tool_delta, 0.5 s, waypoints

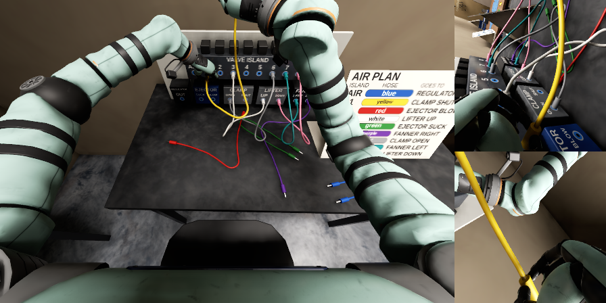R 22 99 466, -7 -9 99, -99 -11 -8, 3, tips 16 27 90, 15 48 91, 5 38 52. L -75 351 533, -8 90 44, -100 -8 -1, 3, tips 14 -27 90, 15 -48 91, 5 -38 53. Base. Head 0 52. Camera 519, 0 85 52, 100 0 0

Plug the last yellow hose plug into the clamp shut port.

R500500500500500500497t500507497i501494497m500500500 L494500503500500500497t502493497i501505498m500501501
